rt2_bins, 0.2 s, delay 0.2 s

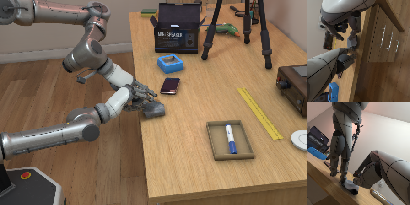R 552 417 55, 28 79 -54, 18 51 84, 6, tips 16 34 134, 17 66 135, 7 47 80, -11 43 71. L 428 450 13, -29 40 -87, -95 -27 19, 40, tips 30 -104 101, 29 -155 104, 5 -166 110, -19 -157 105. Camera 1196 -265 656, -56 63 -54, 77 63 -6

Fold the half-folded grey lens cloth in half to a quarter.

0 138 134 127 133 126 119 240 128 128 128 128 128 128 128 128 128 128 128 128 128 128 128 128 128 128 158 128 128 128 128 128 128 128 128 128 128 128 128
